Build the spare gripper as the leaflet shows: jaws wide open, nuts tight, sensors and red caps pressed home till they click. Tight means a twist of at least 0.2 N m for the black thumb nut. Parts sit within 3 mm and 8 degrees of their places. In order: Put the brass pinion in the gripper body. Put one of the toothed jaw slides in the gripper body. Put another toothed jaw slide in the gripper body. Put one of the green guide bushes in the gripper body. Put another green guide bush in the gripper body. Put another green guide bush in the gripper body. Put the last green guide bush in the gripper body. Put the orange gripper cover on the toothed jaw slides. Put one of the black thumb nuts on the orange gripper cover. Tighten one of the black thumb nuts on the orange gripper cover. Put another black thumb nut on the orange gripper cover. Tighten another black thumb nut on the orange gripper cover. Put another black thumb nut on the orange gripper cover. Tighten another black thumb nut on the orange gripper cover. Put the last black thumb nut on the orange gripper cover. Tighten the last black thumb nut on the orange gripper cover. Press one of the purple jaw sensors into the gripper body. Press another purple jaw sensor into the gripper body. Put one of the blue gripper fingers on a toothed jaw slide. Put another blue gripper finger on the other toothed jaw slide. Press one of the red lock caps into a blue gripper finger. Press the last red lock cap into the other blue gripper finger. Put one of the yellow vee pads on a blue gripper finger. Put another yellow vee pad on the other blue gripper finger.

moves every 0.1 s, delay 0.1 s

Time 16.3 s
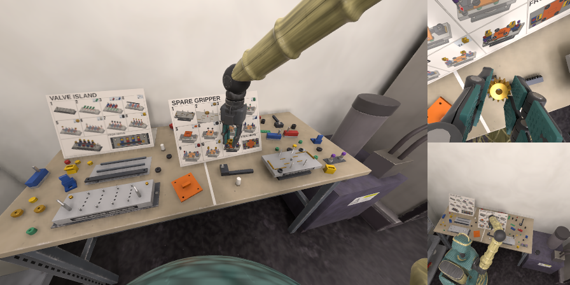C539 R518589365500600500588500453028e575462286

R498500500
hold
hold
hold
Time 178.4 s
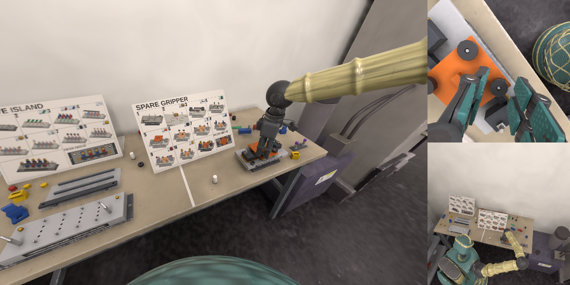C539 R553600360500600500457500410037e634493287

R499501500500446500500e518526508
R500501499500447500500
R500500499499447500500e515523507
R499500500500447500500
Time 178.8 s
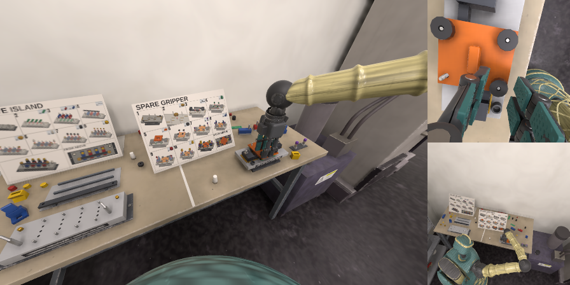C539 R553600360500600500537500407037e642504290

R499501500500447500500
R499500500500450500500e510519506
R499500500500461500500
R500503500500474500500
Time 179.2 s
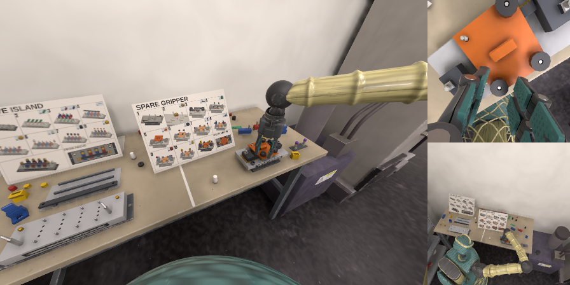C539 R553600360500600500591500459037e647513293

R500509500500487500500
R499513499500497500463
hold
R500502500
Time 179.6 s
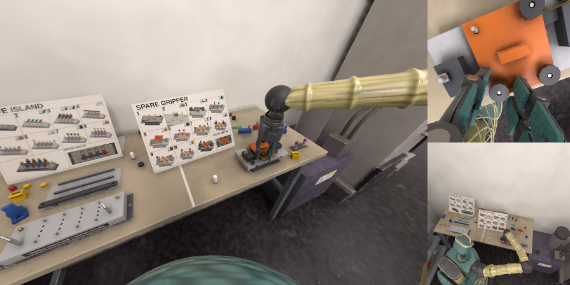C539 R553604360500600500597500475025e648516294

hold
hold
hold
R499499500500511500500
R499499500500525500500e498495499
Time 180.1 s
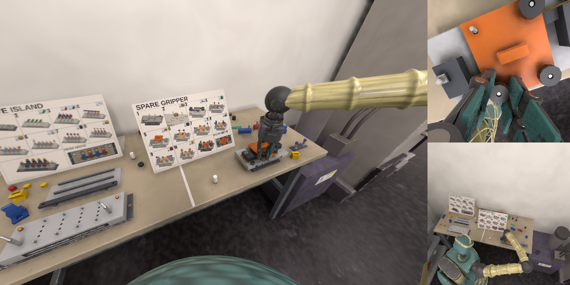C539 R553604360500600500597500475020e648516295

R499499500500537500500
R500499500500547500500
R500499500500552500500e490482494
R500499500500553500500
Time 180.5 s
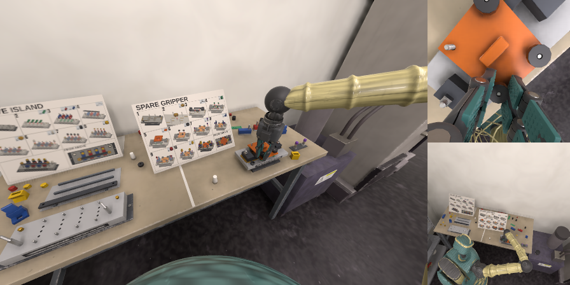C539 R553604360500600500570500429020e646511294

R500499500500553500500e487479495
R500499500500554500500
R500499500500554500500e483476493
R500499500500554499500
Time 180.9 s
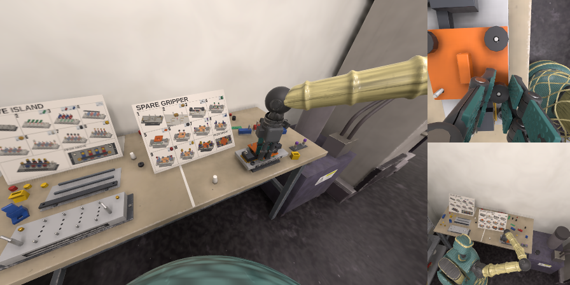C539 R553604360500600500496500400020e640502291

R499499500499554499500e478475494
R499499500499553499500
R499499499500553500500e473472493
R499499499500554499500
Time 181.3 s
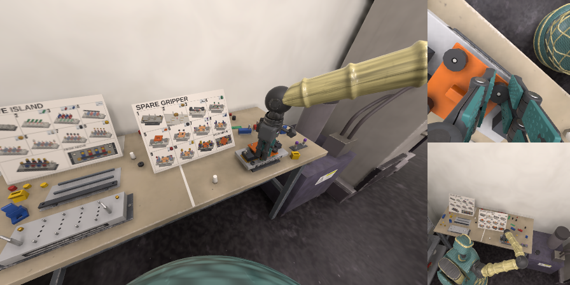C539 R553604360500600500424500435020e631491288

R499499499500554499500e466471492
R499499499500554500500
R499499499500554500500e459471492
R499499499499554499500
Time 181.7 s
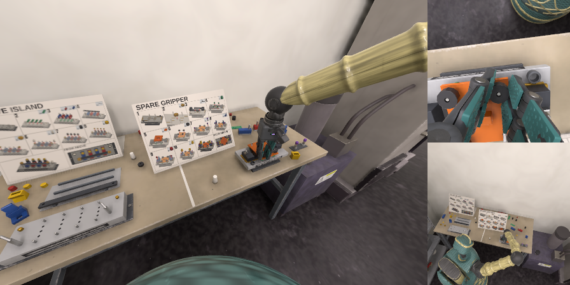C539 R553604360499600500401499512020e617478285

R499500500499554499500e453474493
R499500500500554500500
R499500499500554500500e449478494
R499500499500554500500
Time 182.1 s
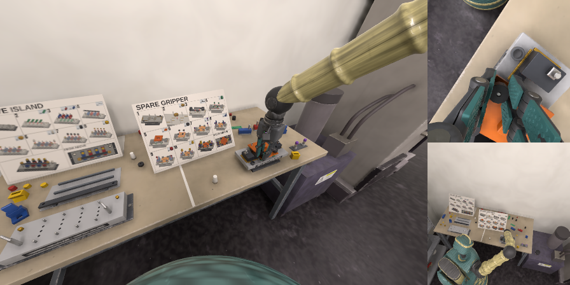C539 R553604360500600500441500581020e596466282

R499500500499554499500e448484496
R499500500499554499500
R499500500499554499500
R499500500500552499500e448493497
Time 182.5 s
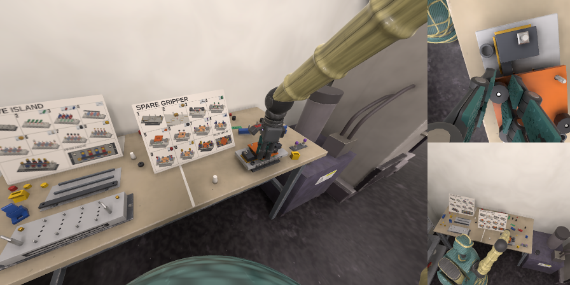C539 R553604360500600500521500598020e574459280

R499500500500543499500
R499500500500532500500
R499500500500518500500
hold
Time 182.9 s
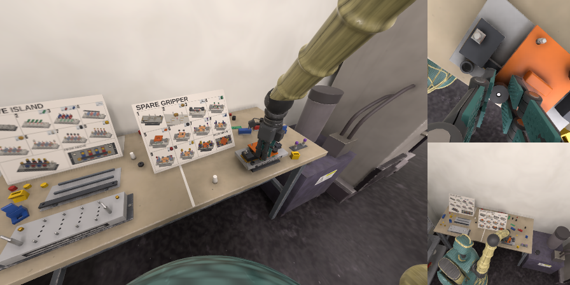C539 R553604360500600500576500565021e555457279

R499500500500501500500
hold
R499500500500502500500
R499500500500519500500
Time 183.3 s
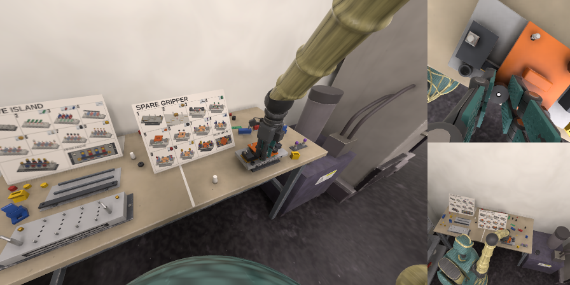C539 R553604360500600500579500561020e554457279

R499500500500537500500e465501500
R499500500500530500500
hold
hold
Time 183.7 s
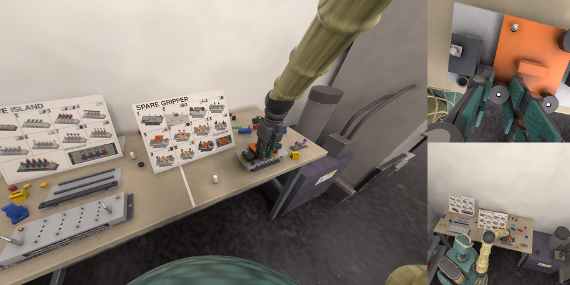C539 R553604360500600500596500530023e544458279

R499500500499501500508
hold
hold
R500500499500500500500
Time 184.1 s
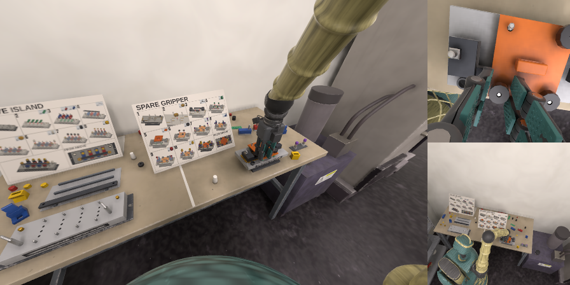C539 R553604360500600500596500527031e543458279

hold
hold
hold
R500489500e491498491
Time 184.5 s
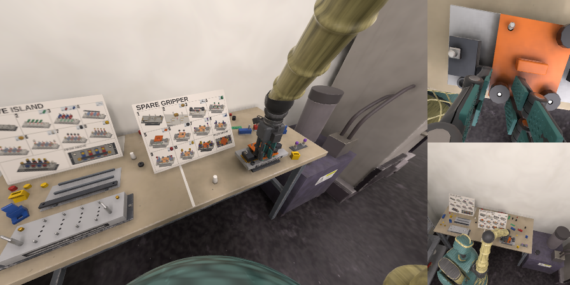C539 R553604360500600500596500527030e543458279

R497478500500497499500e482496483
R481476498501484498500e486494479
R465482496501470497505e495494481
R458490496500461496500e499496487
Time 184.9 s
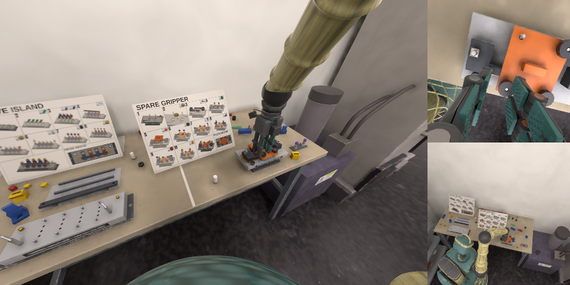C539 R547596360502600501590498542031e538456273

R454496496499458496500e502498493
R453499496499458496500e502500499
R453500496499458496500e502500502
R453500496498458495500e502501505
